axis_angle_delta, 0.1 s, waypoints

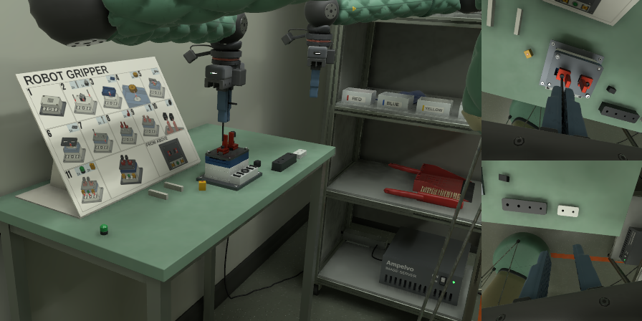R 666 -54 991, 0 0 -100, 68 -73 0, 30. L 658 248 958, 0 1 -100, 46 -89 -1, 3. Base. Camera -243 906 1224, 74 -59 -32, -61 -79 4

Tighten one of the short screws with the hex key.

right position: 0.0 0.0 0.1; rotation: 0.49 -0.03 0.87 0.3
left position: 0.0 0.0 0.0; rotation: -0.43 0.14 -0.89 1.1; gripper: 0.0
base: 0.0 0.0 0.0
